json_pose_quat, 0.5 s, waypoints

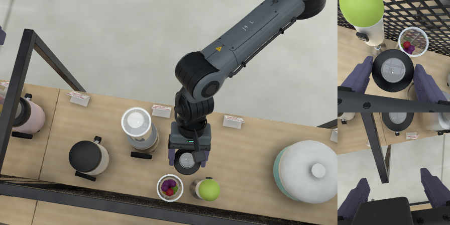R 532 -337 422, 0 0 -100, 0 -100 0, 94. L 711 161 207, 52 6 -85, 10 -100 -1, 72. Base. Camera 785 118 1069, -22 -3 -98, -15 99 1
{"right": {"position": [0.532, -0.337, 0.422], "rotation": [0.000, 1.000, 0.000, -0.001], "gripper": 0.094}, "left": {"position": [0.711, 0.161, 0.207], "rotation": [0.016, -0.961, -0.046, -0.272], "gripper": 0.072}, "base": [0.000, 0.000, 0.000]}

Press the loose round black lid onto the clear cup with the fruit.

{"left": {"position": [0.766, 0.126, 0.205], "rotation": [0.000, -0.961, 0.000, -0.277], "gripper": 0.062}}
